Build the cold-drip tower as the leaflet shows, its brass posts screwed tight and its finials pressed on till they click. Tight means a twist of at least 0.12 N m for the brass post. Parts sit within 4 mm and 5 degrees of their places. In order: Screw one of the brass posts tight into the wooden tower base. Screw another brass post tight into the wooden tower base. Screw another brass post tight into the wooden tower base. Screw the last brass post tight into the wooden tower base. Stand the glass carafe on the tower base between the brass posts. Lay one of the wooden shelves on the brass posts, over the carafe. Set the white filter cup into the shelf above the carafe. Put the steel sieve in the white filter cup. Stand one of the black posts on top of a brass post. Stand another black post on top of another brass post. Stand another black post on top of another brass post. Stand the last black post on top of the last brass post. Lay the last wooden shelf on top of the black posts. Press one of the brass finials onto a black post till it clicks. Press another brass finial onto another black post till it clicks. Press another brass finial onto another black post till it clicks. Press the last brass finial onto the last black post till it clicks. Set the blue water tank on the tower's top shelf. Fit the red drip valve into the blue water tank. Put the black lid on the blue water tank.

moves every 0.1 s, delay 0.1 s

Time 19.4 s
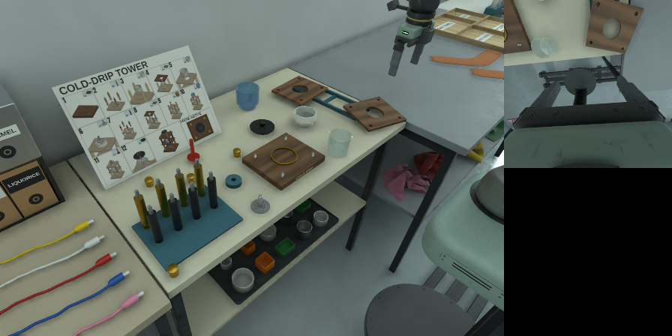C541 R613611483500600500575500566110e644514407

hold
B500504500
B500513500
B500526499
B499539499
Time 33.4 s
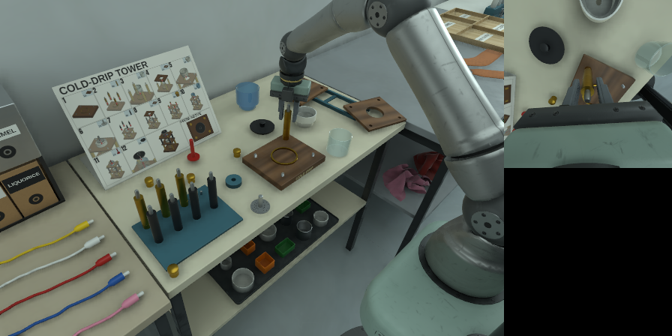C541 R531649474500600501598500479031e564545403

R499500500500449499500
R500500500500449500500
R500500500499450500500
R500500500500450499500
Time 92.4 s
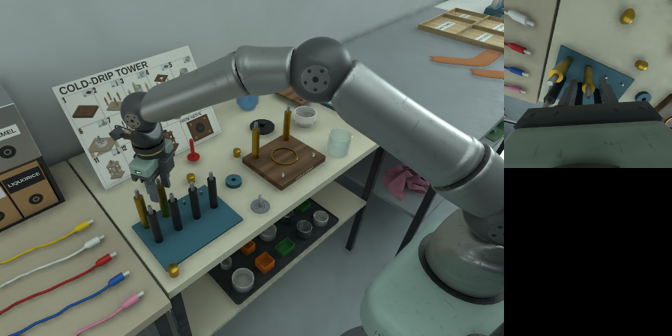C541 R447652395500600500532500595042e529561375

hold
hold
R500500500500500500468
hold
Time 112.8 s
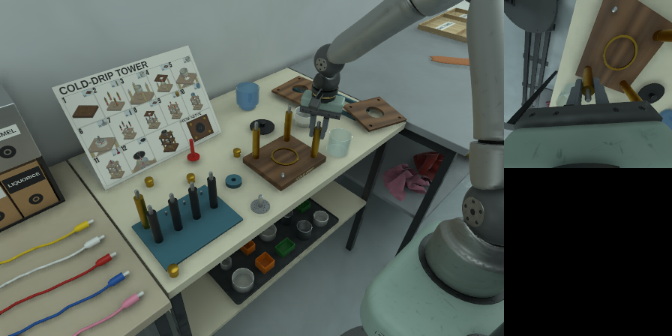C541 R550649452500600501410499545021e596531400

R501500499500554501500
R501500499500554501500
R501500499500555501500
R501501499500555501500
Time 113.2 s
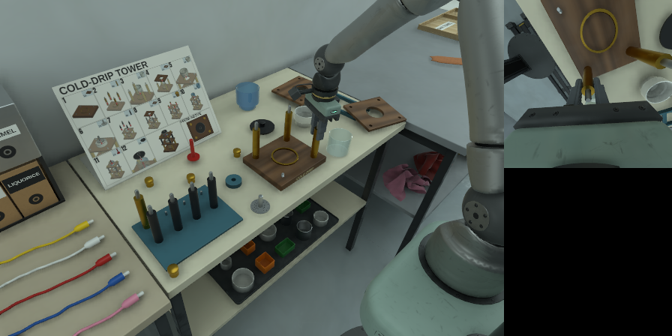C541 R550649452500600501472499596021e590529397

R501501499500554500500
R501500499500554500500
R501500498500554500500
R501500498500554501500
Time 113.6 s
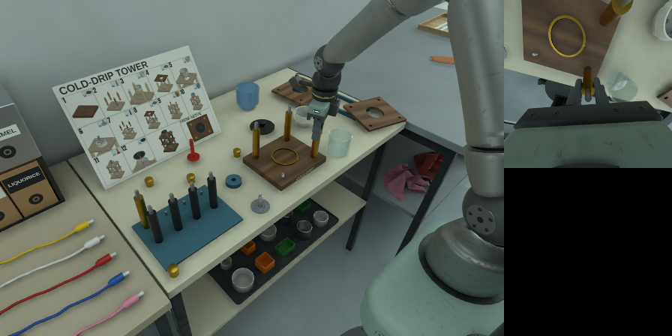C541 R551649452500600501552499586021e583529393

R501500498500554501500
R501500498500554500500
R501500498500554500500
R501500498500554501500
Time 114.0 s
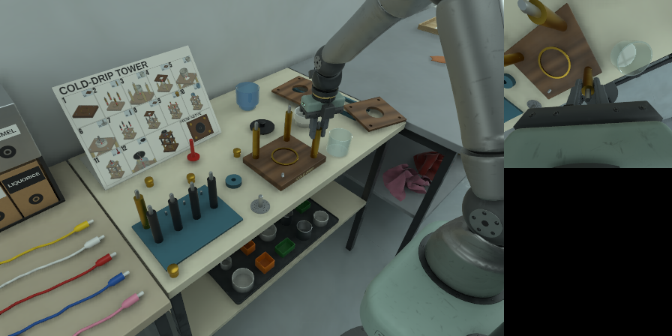C541 R551649452500600502598500520021e577529390

R500500498500555501500
R500500498500555501500
R500500498500554501500
R500500498500553501500
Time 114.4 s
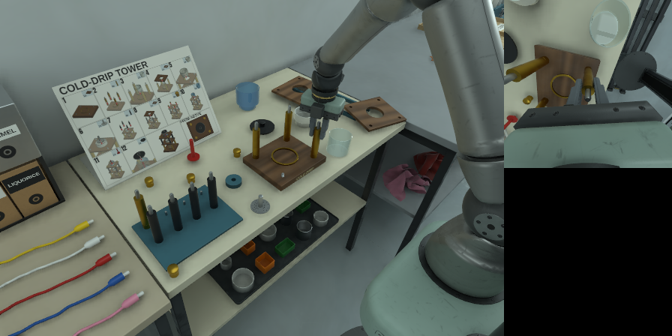C541 R551649451501600501581500441021e570530386

R500500498500554502500
R500500498500554502500
R500500498500554501500
R500500498500554500500
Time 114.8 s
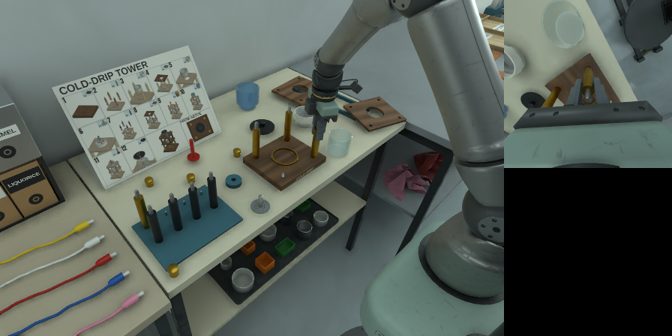C541 R550649451500600501512501401021e564531383

R500500498500551500500
R500500499500536500500
R500500499501519500514
R500500499501508500510
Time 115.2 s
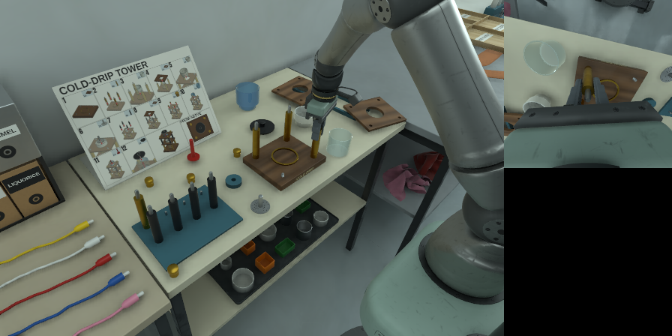C541 R550649451500600501444500417021e557534380

hold
hold
R500500500500496500500
R500500500500478500500
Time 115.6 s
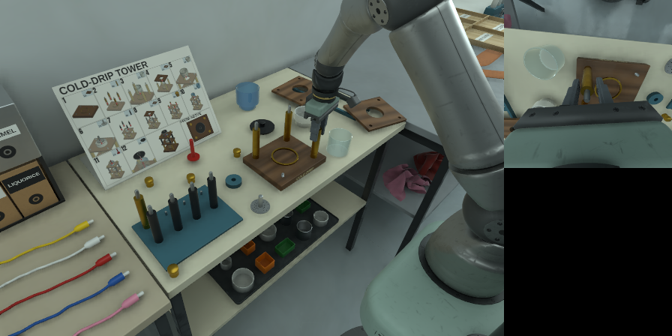C541 R550649451500600501438501421031e556534380

R500500500500459499500
R501500500500451499500
R500500500500450499500
R500500501500450500500
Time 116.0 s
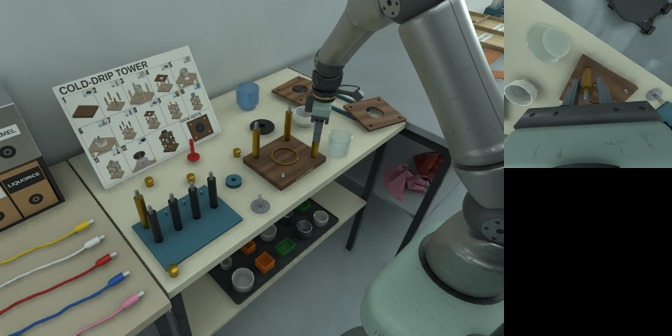C541 R550649451500600501486501401031e561532382

R500500500500449500500
R500500500500449499500
R500500500500450499500
R500500500500450499500
